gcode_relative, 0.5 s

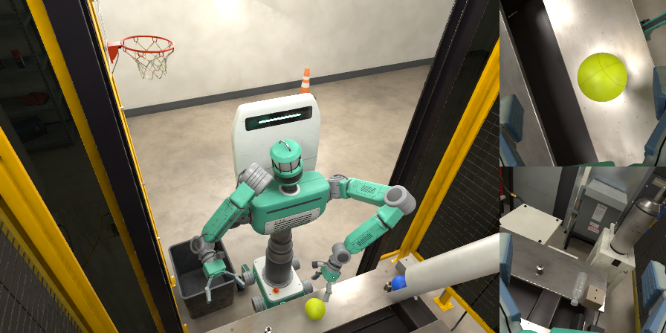R 428 -427 491, 96 17 -22, 20 -97 12, 116. L 391 12 200, 16 -48 -86, -96 13 -25, 116. Base. Camera 1037 -557 1591, -73 26 -63, 34 94 0

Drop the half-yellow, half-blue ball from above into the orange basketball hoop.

T1 G91 G1 X0.1 Y-0.8 Z-0.3
T2 G91 G1 X-6.5 Y6.5 Z-60.4 A11.8 B-3.2 C-4.1 S116.0
